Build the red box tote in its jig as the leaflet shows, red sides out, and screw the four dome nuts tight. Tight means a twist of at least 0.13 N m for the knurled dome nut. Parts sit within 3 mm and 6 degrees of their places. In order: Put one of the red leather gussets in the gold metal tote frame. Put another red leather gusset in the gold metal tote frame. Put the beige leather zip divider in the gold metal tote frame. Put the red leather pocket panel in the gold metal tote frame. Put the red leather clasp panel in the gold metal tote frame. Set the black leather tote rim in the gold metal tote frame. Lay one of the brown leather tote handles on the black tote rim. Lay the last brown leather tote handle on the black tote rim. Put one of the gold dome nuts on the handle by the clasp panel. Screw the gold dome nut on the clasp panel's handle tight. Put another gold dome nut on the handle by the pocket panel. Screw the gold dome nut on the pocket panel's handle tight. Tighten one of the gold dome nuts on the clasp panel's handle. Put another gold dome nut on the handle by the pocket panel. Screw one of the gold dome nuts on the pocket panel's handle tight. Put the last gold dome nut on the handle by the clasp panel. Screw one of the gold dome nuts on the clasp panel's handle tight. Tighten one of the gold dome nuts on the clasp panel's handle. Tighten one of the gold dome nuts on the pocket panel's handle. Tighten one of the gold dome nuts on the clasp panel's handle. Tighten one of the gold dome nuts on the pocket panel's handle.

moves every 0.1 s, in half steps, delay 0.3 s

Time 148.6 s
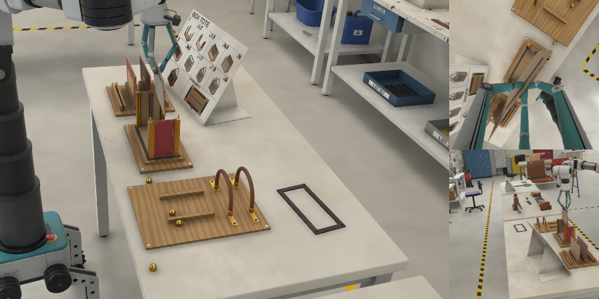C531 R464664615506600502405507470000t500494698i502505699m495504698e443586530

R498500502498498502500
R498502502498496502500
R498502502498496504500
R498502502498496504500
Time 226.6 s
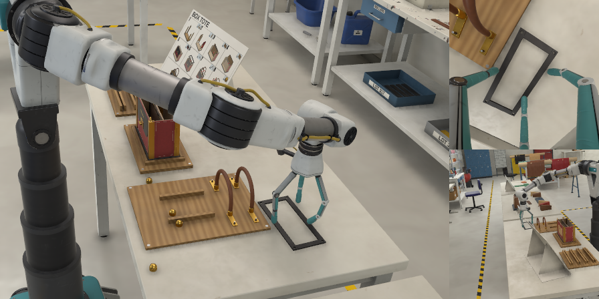C531 R563724538498600498593502537100t500429699i557533699m472517699e509618473

Rm504498500
hold
Rm503498500
Rm503498500
Rm503498500
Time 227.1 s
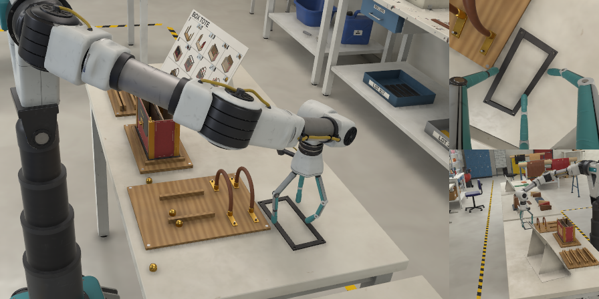C531 R563724538498600498593502537097t500429699i557533699m476514699e509618473

Rm503498500
Rm503498500
Rm503498500
Rm503498500
Rm503498500
Rm503498500
Rm503498500
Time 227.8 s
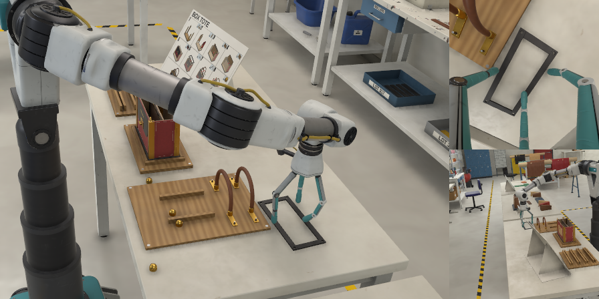C531 R563724538498600498593502537091t500429699i557533699m483510699e509618473

Rm503498500
Rm503498500
Rm503498500
Rm503498500
Rm503498500
Rm503498500
Rm503498500
Rm503498500
